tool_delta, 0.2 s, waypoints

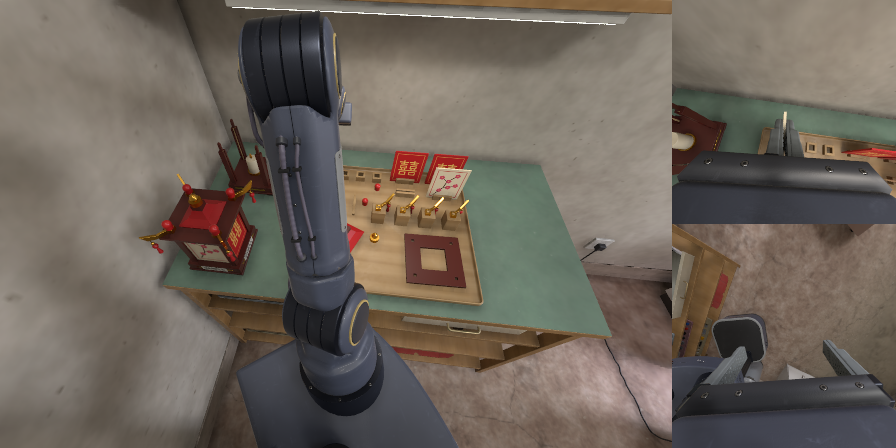R 545 375 -307, 0 100 0, 47 0 -88, 110. L -14 496 701, 4 72 69, 100 0 -5, 3. Base. Head 62 55. Camera 723, 0 82 57, 100 0 0

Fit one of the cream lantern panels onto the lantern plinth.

R500500501 L499480499515500485498 B500500499
